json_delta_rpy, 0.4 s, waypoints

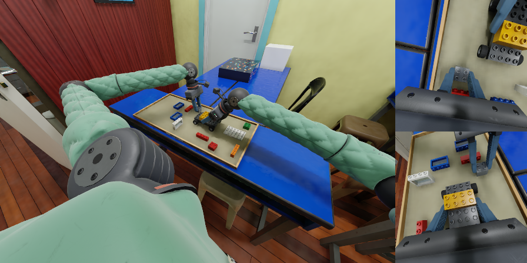R 471 507 794, -25 62 -74, 93 36 -1, 63. L 501 635 779, 9 -24 -97, -93 -36 0, 30. Camera 106 76 1219, 42 60 -68, 82 -58 0

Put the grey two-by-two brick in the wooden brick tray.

{"right": {"position": {"x": -0.2, "y": 0.1, "z": 0.2}, "rotation": {"roll": -0.4, "pitch": -0.5, "yaw": -0.4}, "grip": 0.67}, "left": {"position": {"x": 0.2, "y": 0.3, "z": 0.2}, "rotation": {"roll": 0.1, "pitch": -0.1, "yaw": 0.0}, "grip": 0.47}}
